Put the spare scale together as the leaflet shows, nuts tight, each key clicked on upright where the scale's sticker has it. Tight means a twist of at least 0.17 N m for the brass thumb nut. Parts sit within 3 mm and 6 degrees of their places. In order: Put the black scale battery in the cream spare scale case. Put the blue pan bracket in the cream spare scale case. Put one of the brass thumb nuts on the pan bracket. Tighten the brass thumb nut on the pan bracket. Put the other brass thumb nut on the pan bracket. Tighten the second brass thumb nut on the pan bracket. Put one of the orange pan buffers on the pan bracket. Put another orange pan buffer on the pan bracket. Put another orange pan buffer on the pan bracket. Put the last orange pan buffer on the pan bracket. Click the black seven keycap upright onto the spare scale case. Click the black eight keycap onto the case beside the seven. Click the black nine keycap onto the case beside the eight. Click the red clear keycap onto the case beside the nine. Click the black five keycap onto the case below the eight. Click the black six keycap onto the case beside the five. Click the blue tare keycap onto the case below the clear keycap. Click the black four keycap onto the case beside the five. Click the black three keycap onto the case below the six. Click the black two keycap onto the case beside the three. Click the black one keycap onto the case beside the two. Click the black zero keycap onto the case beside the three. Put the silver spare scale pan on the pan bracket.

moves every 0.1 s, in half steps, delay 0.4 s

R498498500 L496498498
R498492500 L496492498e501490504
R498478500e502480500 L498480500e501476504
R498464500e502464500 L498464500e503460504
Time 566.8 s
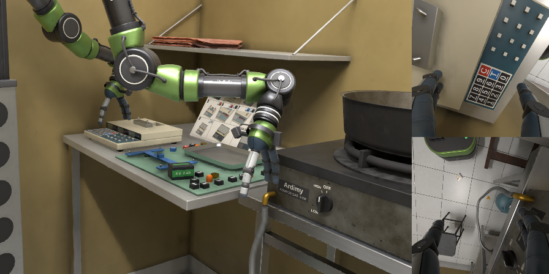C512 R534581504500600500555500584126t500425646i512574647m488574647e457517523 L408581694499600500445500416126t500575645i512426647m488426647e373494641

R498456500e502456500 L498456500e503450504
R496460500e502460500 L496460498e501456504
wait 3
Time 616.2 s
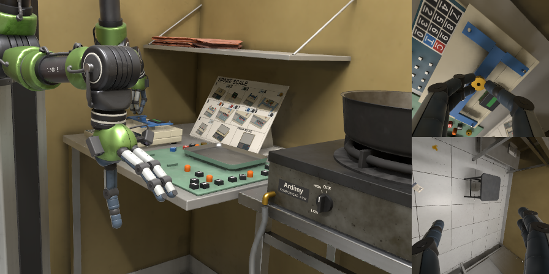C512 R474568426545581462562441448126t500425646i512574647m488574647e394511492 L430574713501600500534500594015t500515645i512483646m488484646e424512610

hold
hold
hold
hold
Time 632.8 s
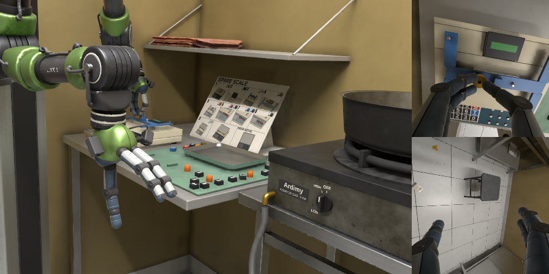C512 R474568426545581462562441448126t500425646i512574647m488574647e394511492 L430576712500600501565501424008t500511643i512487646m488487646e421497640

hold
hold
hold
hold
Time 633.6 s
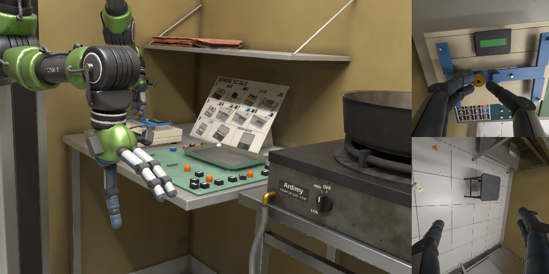C512 R474567426545581462562441448126t500425646i512574647m488574647e394511492 L431575711501600500550499414019t500518645i512482647m488482647e423494644

L502498498500338498500
L500498498500336498500
L500498498502336496500
L500496500502336498500
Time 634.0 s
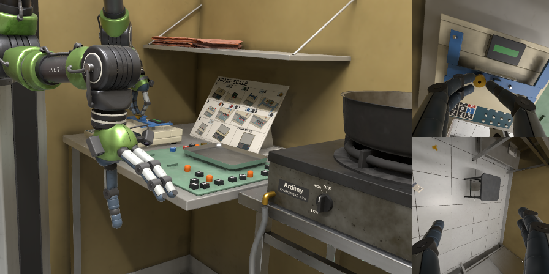C512 R474567426545581462562441448126t500425646i512574647m488574647e394511492 L431575712499600500584501446019t500518645i512483647m488482647e421498638

L500496500504338499500
L502496502504346499500t500498501i500503500m500504500
L502502502506384499500t500498499i500503499m500503499
L502508502506436499500t500498500i500503500m500503500
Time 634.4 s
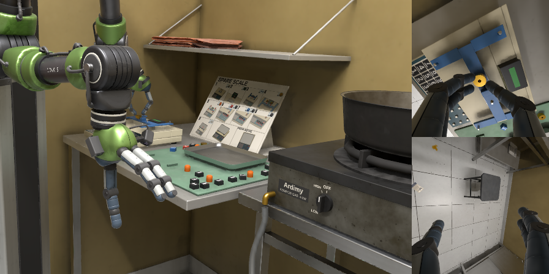C512 R474567426545581462562441448126t500425646i512574647m488574647e394511492 L430575712499600499592502539019t500518645i512483647m488482647e421508620

L500510500504508500500t500497499i500503499m500503499
L500508498502572500500t500499500i500501500m500501500
L500502498500620500500t500497499i500503499m500503499
L500502500500646500500t500494498i500506498m500505498
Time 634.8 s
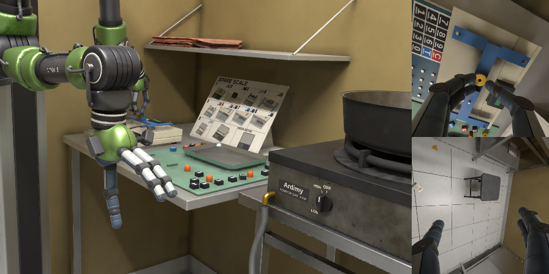C512 R474568426545581462562441448126t500425646i512574647m488574647e394511492 L430575712500600499550501587015t500516645i512485647m488485647e423511612

L500502500500660498500t500492497i500507498m500507498
L502502500500664496500t500493497i500508498m500506498
L502502500500666496500t500496498i500507498m500504499
L502502498499666496500t500498499i500506498m500502499
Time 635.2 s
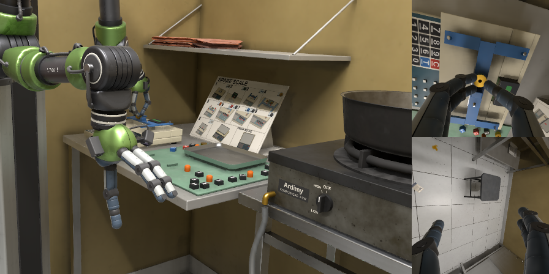C512 R474568426545581462562441448126t500425646i512574647m488574647e394511492 L430576712499600499581501558009t500513644i512486646m488488646e422509616

L504502499499666496500t500499500i500505499
L504502499496666498500
L506498497496632498500t500500501i500503499m500501500
L506492497496584498500t500503502i500500499m500497501
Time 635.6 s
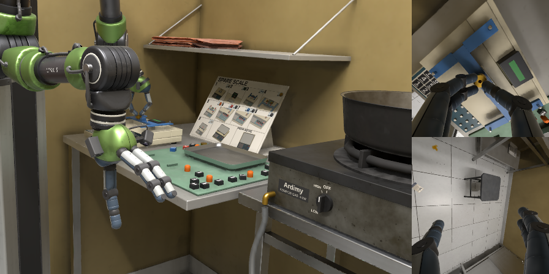C512 R474568425545581462562441448126t500425646i512574647m488574647e394511492 L430577711498600501599502487006t500511643i512487646m488490645e421505627

L506492497498506498500t500507502i500497500m500494501
L506492499498434498500t500508502i500496500m500494501
L502494498500380500500i500496501m500495500
L500494496500352500500m500497500
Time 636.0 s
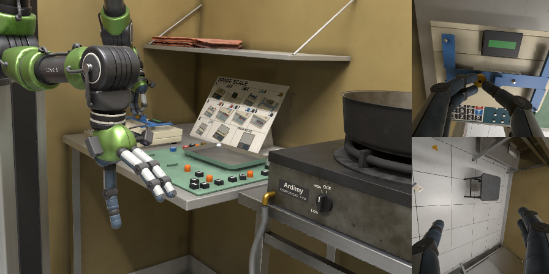C512 R474567426545581462562441448126t500425646i512574647m488574647e394511492 L430576711500600501556501417007t500511644i512486646m488488646e422495643

L500496496500342498500m500499500
L500496498500338496500
L500498500502336496500m500501500
L500498500502336498500
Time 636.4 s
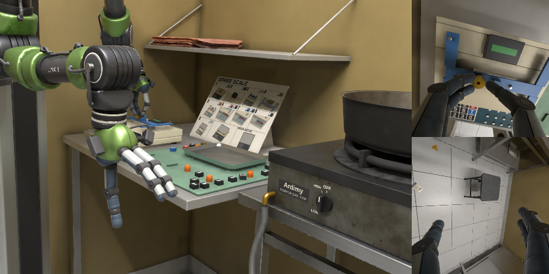C512 R474567426545581462562441448126t500425646i512574647m488574647e394511492 L431576712499600500581501441019t500518646i512483646m488482647e422498639

L500496500502338498500
L500494500504344499500
L500496502504370499500t500498500i500501500m500501500
L500504502506416499500t500495498i500504499m500503499
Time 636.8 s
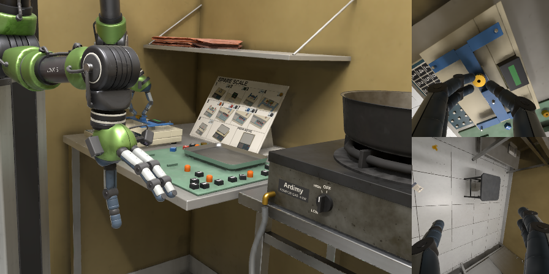C512 R474567426545581462562441448126t500425646i512574647m488574647e394511492 L431576712499600499597501523020t500519646i512482647m488482647e421506625

L500508502504482500500t500499500i500501500m500501500
L500508500502550500500t500496499i500504499m500504499
L500504498500604502500t500501500i500499500m500499500
L500500498500638500500t500497499i500503499m500502499
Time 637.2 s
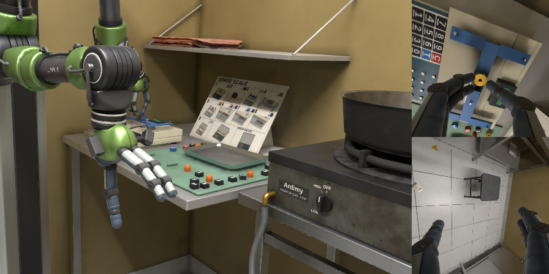C512 R474568426545581462562441448126t500425646i512574647m488574647e394511492 L431576712500600499548501588017t500517645i512483647m488483646e424511611

L500500498502654498500t500497499i500504499m500502500
L502498500500662496500
L502496498500664496500t500497499m500502500
L502498496499664496500t500497499
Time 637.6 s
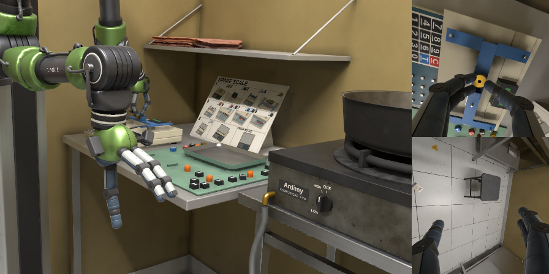C512 R474568426545581462562441448126t500425646i512574647m488574647e394511492 L431577712499600499570501571014t500516645i512484646m488485646e423511613

L500498496498664498500m500502499
L500498496498664498500
L500494496496646498500t500499500i500502500m500501500
L502490496496602500500t500500501i500501500m500501500
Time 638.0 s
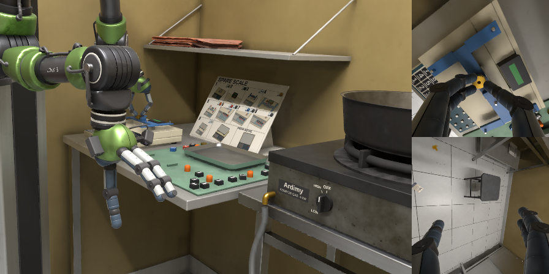C512 R474568426545581462562441448126t500425646i512574647m488574647e394511492 L431577712499600501599501484011t500514644i512486646m488486646e421504629

L502486496496556500500t500502500i500498500m500499500
Lm500499500
hold
hold
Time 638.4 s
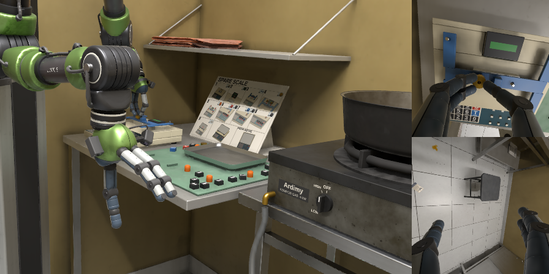C512 R474567426545581462562441448126t500425646i512574647m488574647e394511492 L431577711500600501563501423010t500513644i512486646m488486646e422497640

Lt500502501i500499500m500499500
L498498500t500503501i500498500
hold
L500498500500482500500t500502501i500499501m500499500
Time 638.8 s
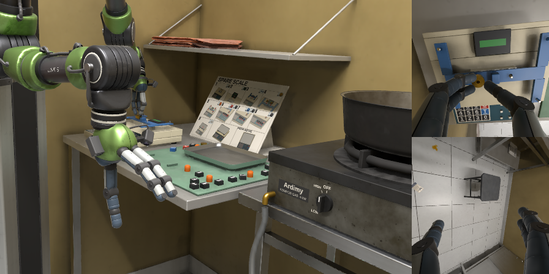C512 R474568426545581462562441448126t500425646i512574647m488574647e394511492 L431575711501600500550499413014t500515644i512484646m488484646e423495644

L500498500502438500500
L500498500502392500500
L500498500500358500500
L500498498500342498500
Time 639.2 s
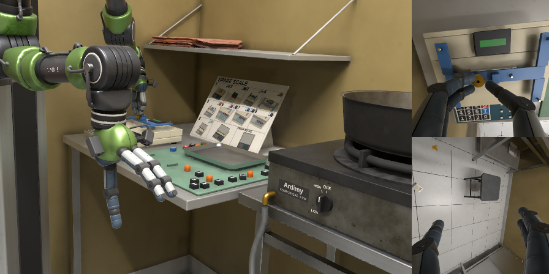C512 R474567426545581462562441448126t500425646i512574647m488574647e394511492 L431575711501600500551499414018t500518645i512483646m488483646e423494644

L500498498500338498500
L500498498500336498500
L502498500502336498500
L502498500502336498500
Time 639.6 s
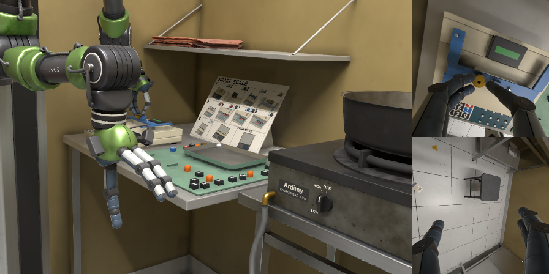C512 R474567426545581462562441448126t500425646i512574647m488574647e394511492 L431575712499600500587501451019t500518646i512483647m488483646e421499637

L500496500504340499500
L500496502504356499500t500499500i500501500
L500502502506398499500t500496499i500504499m500502500
L500508502506452499500t500497500i500503500m500503500
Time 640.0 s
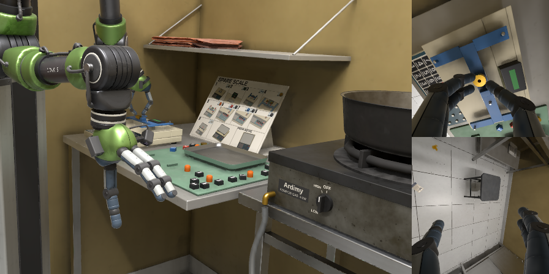C512 R474567426545581462562441448126t500425646i512574647m488574647e394511492 L431576712499600498589502545019t500518646i512483647m488483646e422508619

L500510500504524500500t500496499i500503499m500503499
L500506498502584500500t500501500i500501500m500500501
L500502498500626500500t500500501m500501500
L500500500500650500500t500498500i500501500
